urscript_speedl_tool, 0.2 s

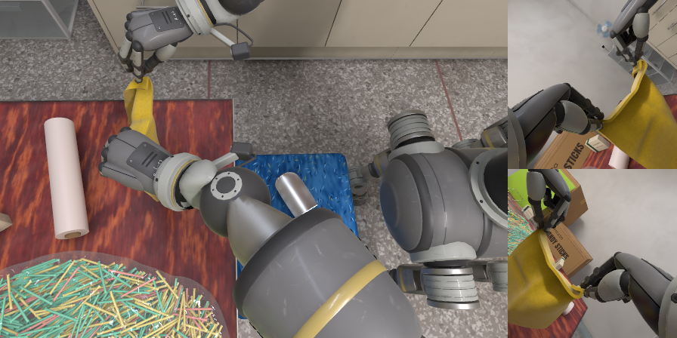R -166 394 313, -54 83 -15, -72 -55 -43, 0, tips 11 35 105, 22 40 105, 5 40 104, -9 36 47, -18 35 43. L -162 394 164, -54 83 17, 70 55 -46, 0, tips 13 -31 106, 22 -41 105, 6 -41 106, -9 -36 48, -18 -35 44. Camera 1194, 4 93 36, 100 -4 0

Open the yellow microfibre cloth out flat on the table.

speedl(in_tool([0.000, 0.000, 0.000, 0.00, 0.00, 0.00]), a=5) # right
rq_move(255) # right
set_thumb([0.000, 0.000, 0.000]) # right
set_index([0.000, 0.000, 0.000]) # right
set_middle([0.000, 0.000, 0.000]) # right
set_ring([0.000, 0.000, 0.000]) # right
set_little([0.000, 0.000, 0.000]) # right
speedl(in_tool([0.000, 0.000, 0.000, 0.00, 0.00, 0.00]), a=5) # left
rq_move(255) # left
set_thumb([0.000, 0.000, 0.000]) # left
set_index([0.000, 0.000, 0.000]) # left
set_middle([0.000, 0.000, 0.000]) # left
set_ring([0.000, 0.000, 0.000]) # left
set_little([0.000, 0.000, 0.000]) # left
